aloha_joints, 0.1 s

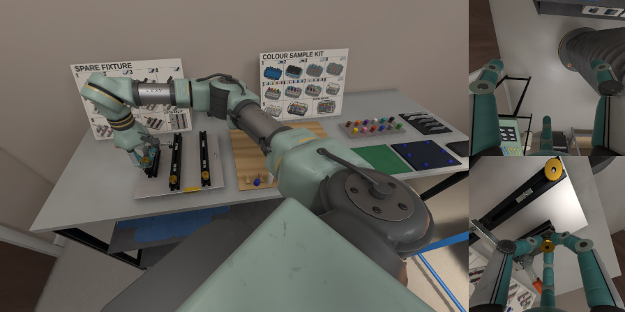R joints 83 20 -79 82 -139 120 115, 558 -90 100, 0 0 -100, 10 99 0, 18, tips 0 -16 145, 16 5 146, -13 11 146. L joints -2 128 24 125 -79 100 -80, 307 333 323, 0 0 -100, 0 -100 0, 142, tips 0 82 147, 71 -41 147, -71 -41 147. Torso joints 379. Base. Head -43 49. Camera 84 -52 551, 48 -45 -75, -68 -74 0
[-0.039, 2.226, 0.411, 2.178, -1.381, 1.744, -1.388, 1.00, 0.000, 0.082, 0.147, 0.071, -0.041, 0.147, -0.071, -0.041, 0.147, 1.454, 0.357, -1.383, 1.431, -2.418, 2.095, 2.014, 0.12, 0.000, -0.016, 0.145, 0.016, 0.005, 0.146, -0.013, 0.011, 0.146, 0.379, 0.000, 0.000, 0.000, -0.744, 0.851]

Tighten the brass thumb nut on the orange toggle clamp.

[-0.039, 2.226, 0.410, 2.178, -1.382, 1.744, -1.389, 1.00, 0.000, 0.082, 0.147, 0.071, -0.041, 0.147, -0.071, -0.041, 0.147, 1.443, 0.351, -1.359, 1.428, -2.449, 2.127, 2.169, 0.10, 0.000, 0.008, 0.131, -0.019, -0.005, 0.122, 0.014, -0.012, 0.122, 0.379, 0.000, 0.000, 0.001, -0.744, 0.851]
